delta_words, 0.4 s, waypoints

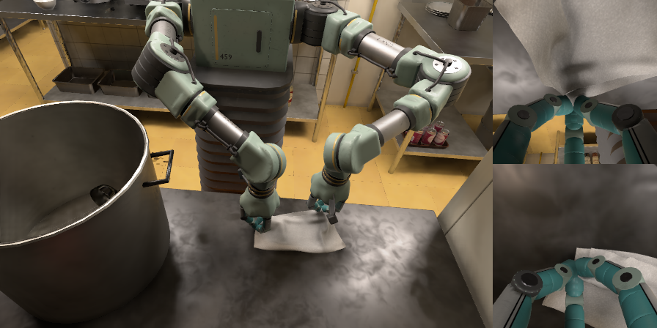R 47 673 465, 0 100 5, 100 0 -3, 0, tips 0 -4 147, 7 3 146, -7 3 146. L 214 638 501, 1 98 19, -92 9 -38, 0, tips 0 6 146, 6 -5 146, -4 -3 147. Camera 693, 2 70 72, 100 -3 0

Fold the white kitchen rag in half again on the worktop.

R left 3 up 40 away 15 tipaway 11 tipright 1 open 45t500531476i465481467m535480466 L right 1 up 33 away 2 tipaway 6 tipright 1 open 45t500471479i467521467m535521463
